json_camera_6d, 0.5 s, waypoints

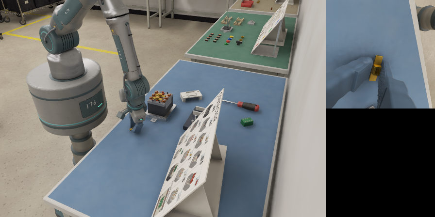R -127 76 1153, -12 62 77, -41 -74 53, 15. Base. Camera 732, -2 -82 -57
{"arm": {"position": [-0.127, 0.076, 1.153], "rotation": [-0.904, 0.254, -0.345, -0.411, -0.741, 0.531], "gripper": 0.015}, "base": [0.000, 0.000, 0.000]}

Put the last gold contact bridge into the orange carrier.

{"arm": {"position": [-0.127, 0.079, 1.153], "rotation": [-0.904, 0.255, -0.344, -0.412, -0.740, 0.532], "gripper": 0.007}, "base": [0.000, 0.000, 0.000]}
